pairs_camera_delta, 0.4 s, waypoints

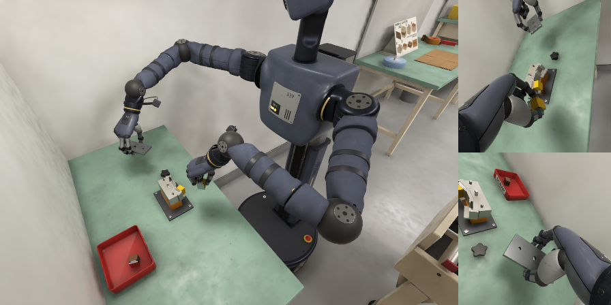R -372 -22 910, 1 74 68, -37 63 -68, 46, tips 15 16 124, 24 77 125, 6 77 125, -10 43 56, -22 42 51. L -91 99 779, 2 74 67, 98 13 -17, 8, tips 17 -32 124, 17 -65 125, 7 -45 62, -10 -43 56, -22 -42 51. Base. Camera 737, -1 -74 -68

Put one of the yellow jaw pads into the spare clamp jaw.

R: position x=+0 y=+0 z=+0 grip=-14 thumb thumb_x=+2 thumb_y=+24 thumb_z=-5 index index_x=-1 index_y=-12 index_z=-2 middle middle_x=+0 middle_y=-11 middle_z=-3 ring ring_x=+0 ring_y=-1 ring_z=+0 little little_x=+1 little_y=-1 little_z=+1 | L: position x=-32 y=-14 z=+10 rotation rx=+0.5 ry=+12.2 rz=+11.4 grip=-8 thumb thumb_x=+4 thumb_y=-26 thumb_z=-11 index index_x=+2 index_y=+27 index_z=-11 middle middle_x=+0 middle_y=+1 middle_z=+1 ring ring_x=+0 ring_y=+1 ring_z=+0 little little_x=+0 little_y=+0 little_z=+0 | base forward=+0 left=+0 turn_left=+0.0
